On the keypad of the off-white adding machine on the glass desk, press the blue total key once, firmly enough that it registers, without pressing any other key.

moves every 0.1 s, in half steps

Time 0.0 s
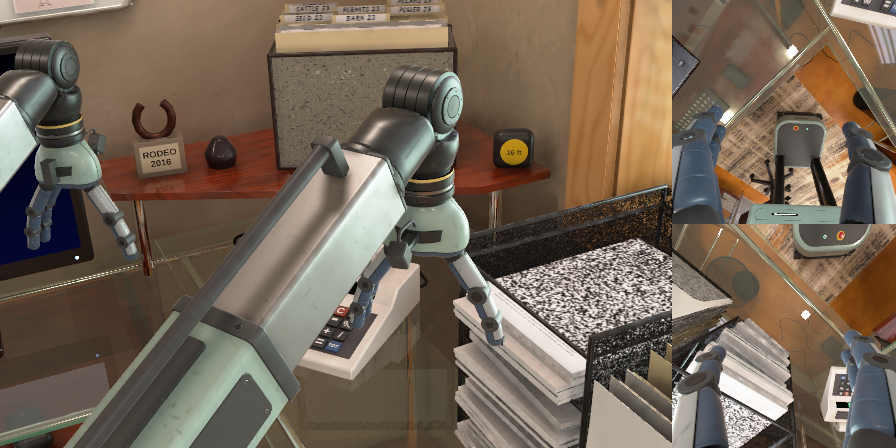C526 R518623449501600500408501538126t500425646i512574647m488574647e504575431 L410628515500600501593500462126t500575645i512426647m488426647e401578494

R500502500 L500502500
R494510511502500500500
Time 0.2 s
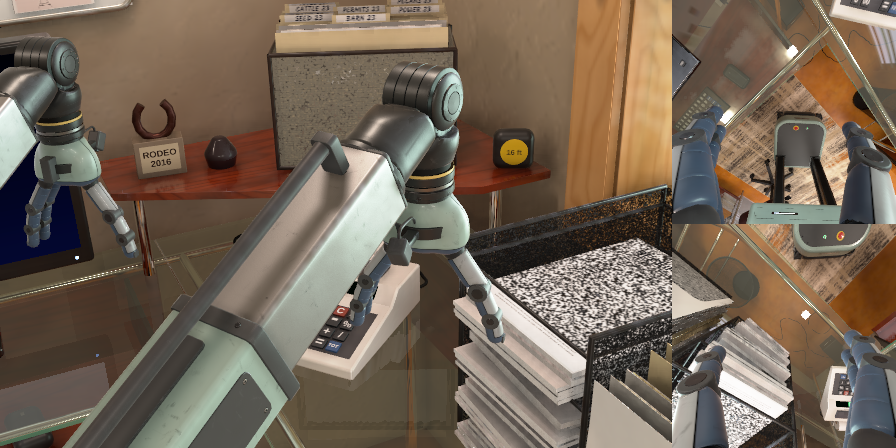C526 R518623449501600500408501538126t500425646i512574647m488574647e504574431 L410628515500600501593500462126t500575645i512426647m488426647e401577494

R482510529504500501500
R469512555506500501500
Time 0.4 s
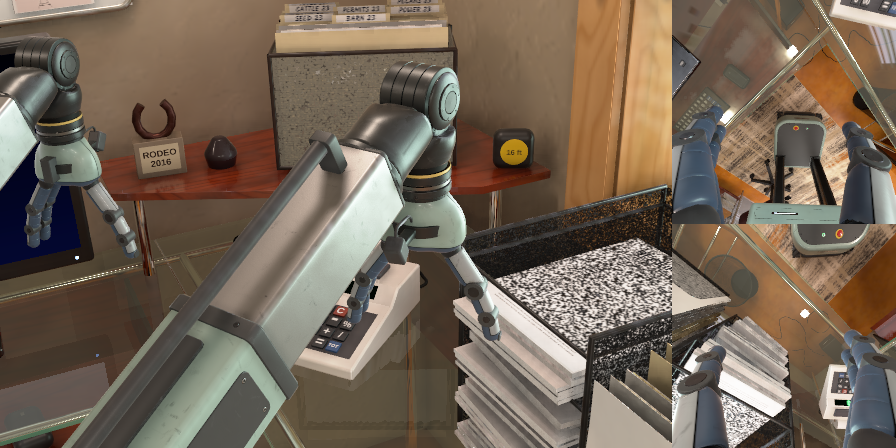C526 R516623452501600501408500538126t500425646i512574647m488574647e503574432 L410628515500600501593500462126t500575645i512426647m488426647e401577494

R457514578510500502500
R450516596514500503500
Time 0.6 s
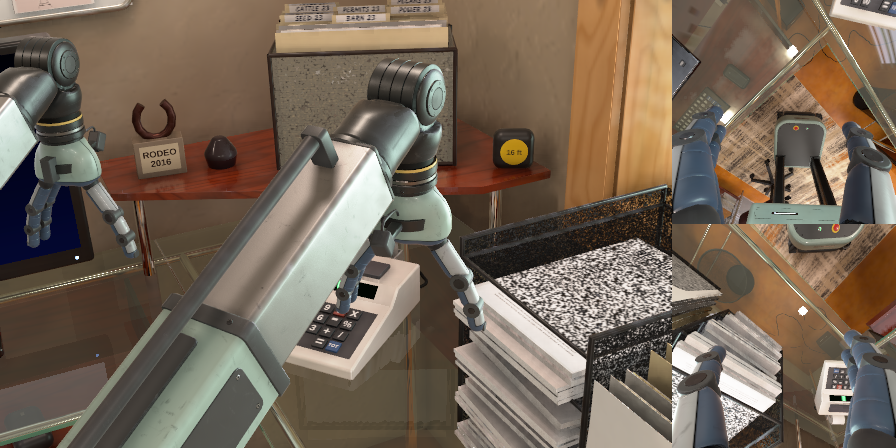C526 R513624458500600503408499538126t500425646i512574647m488574647e501574436 L410628515500600501593500462126t500575645i512426647m488426647e401577494

R443520610518500503500
R439522619522500504500
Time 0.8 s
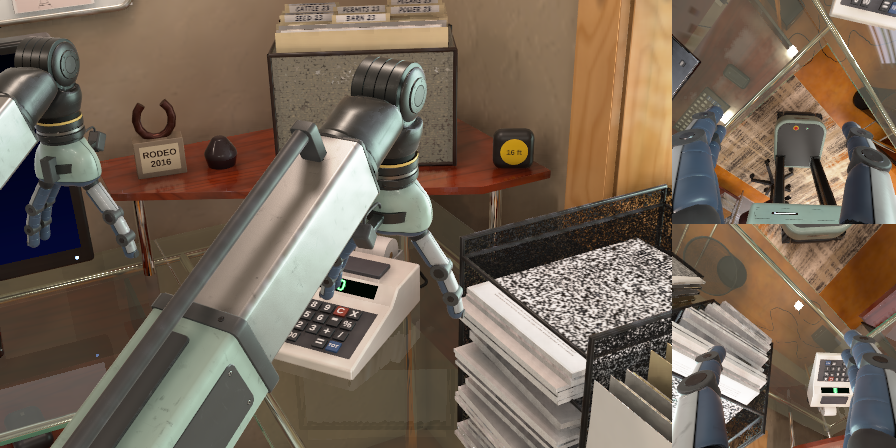C526 R508625467500600508408496538126t500425646i512574647m488574647e498575441 L410628515500600501593500462126t500575645i512426647m488426647e401577494

R436526625524502502500
R436532627526502503500
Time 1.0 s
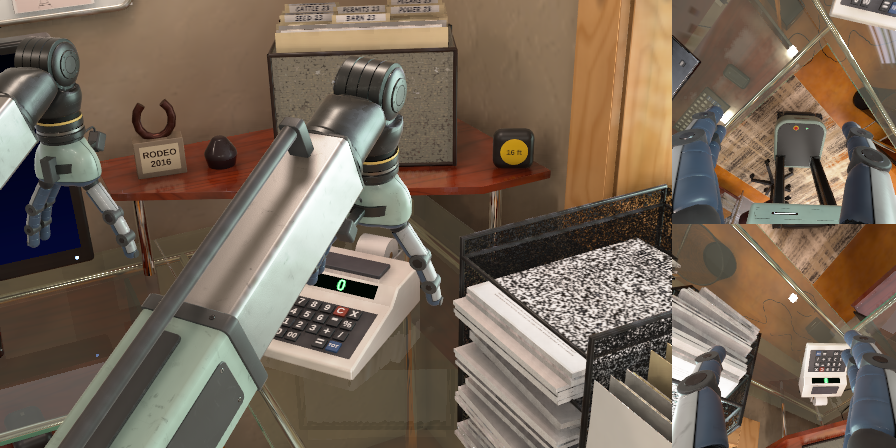C526 R503626478499599514408493538126t500425646i512574647m488574647e494576447 L410628515500600501593500462126t500575645i512426647m488426647e401577494

R434538624528502505500
R435544620530500505500
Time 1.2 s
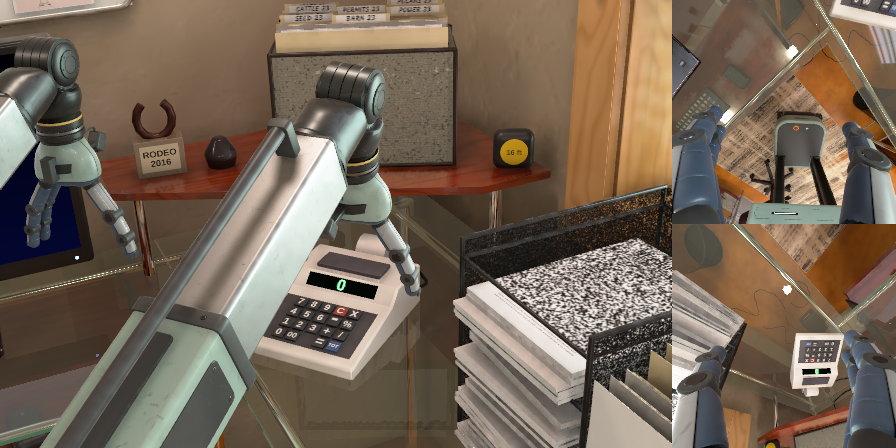C526 R498629488498598521408490538126t500425646i512574647m488574647e491579452 L410628515500600501593500462126t500575645i512426647m488426647e401577494

R436550616530500505500
R439554613530500503500
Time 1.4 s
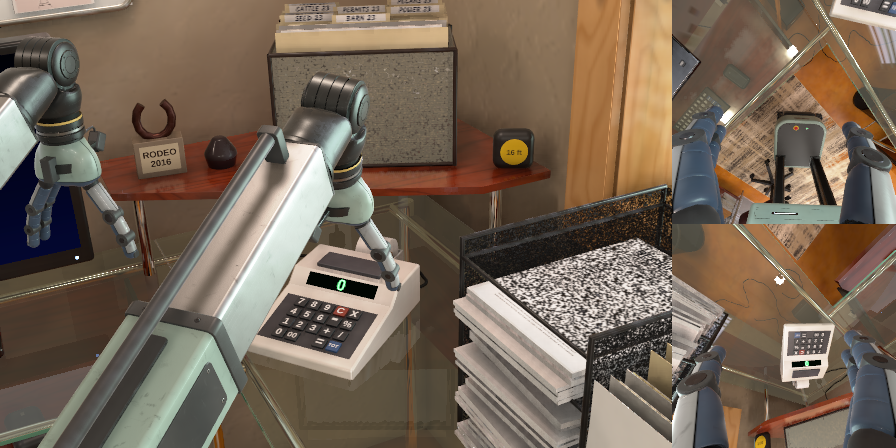C526 R493632498496596529408485537126t500425646i512574647m488574647e487582457 L410628515500600501593500462126t500575645i512426647m488426647e401577494

R439558609528502505500
R442564607528502505500
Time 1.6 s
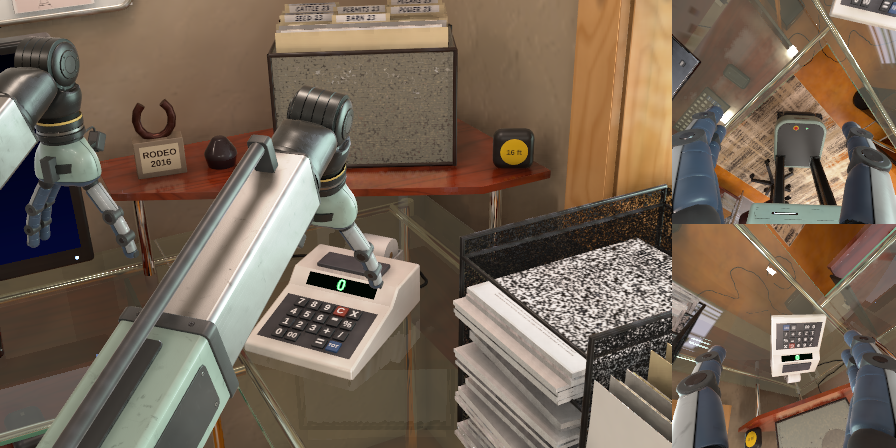C526 R488636507495593536409482536126t500425646i512574647m488574647e483586461 L410628515500600501593500462126t500575645i512426647m488426647e401577494

R442572603528502505500
R445580602528500503500
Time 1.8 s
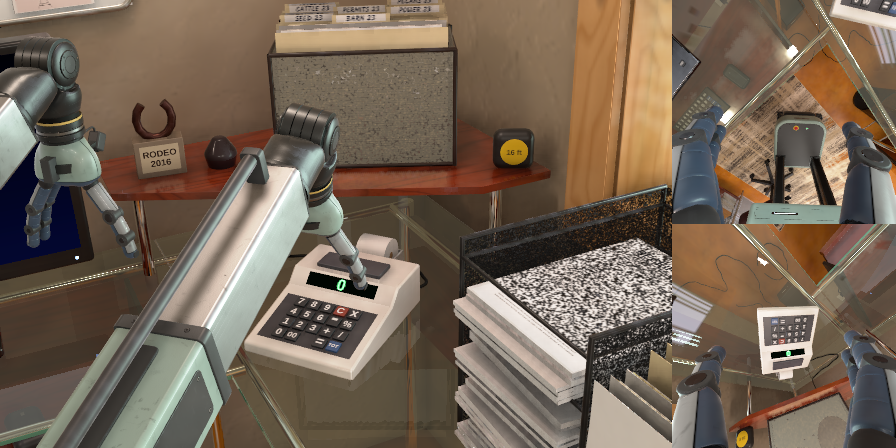C526 R483641515494590543409478535126t500425646i512574647m488574647e480592465 L410628515500600501593500462126t500575645i512426647m488426647e401577494

R449588600526500503500
R454598597524500502500
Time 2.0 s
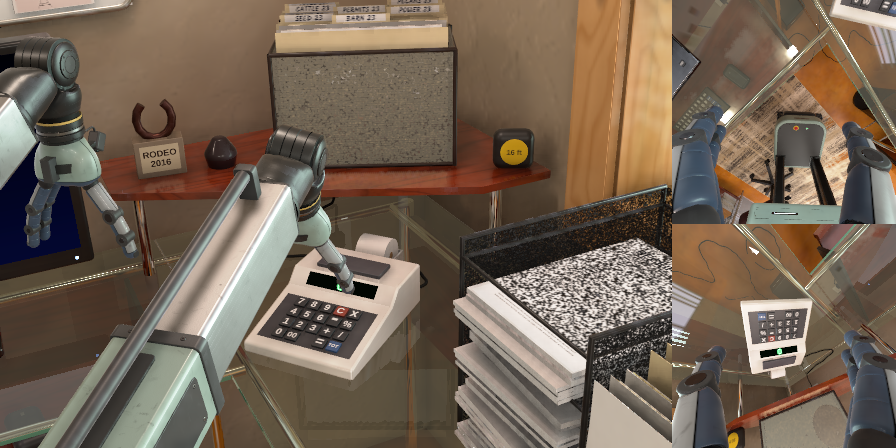C526 R479647524494587549409475534126t500425646i512574647m488574647e477598469 L410628515500600501593500462126t500575645i512426647m488426647e401577494

R458606594522502504500
R464612585518502503500
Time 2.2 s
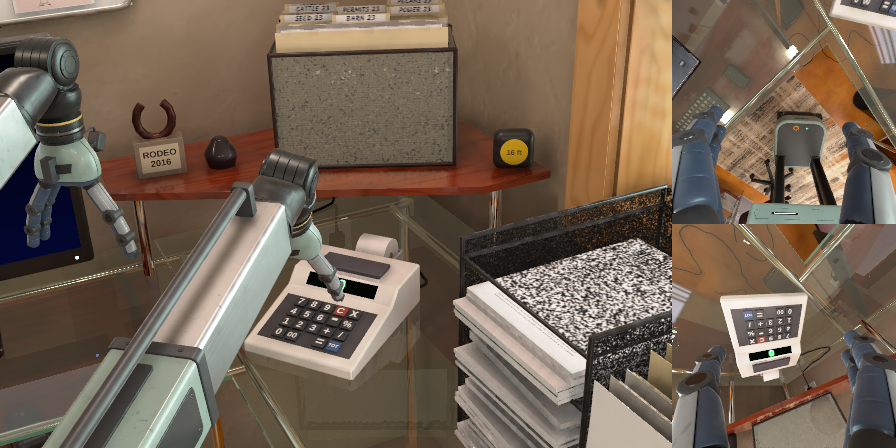C526 R476655532493584553410472533126t500425646i512574647m488574647e474606474 L410628515500600501593500462126t500575645i512426647m488426647e401577494

R472614574514500503500
R481606558
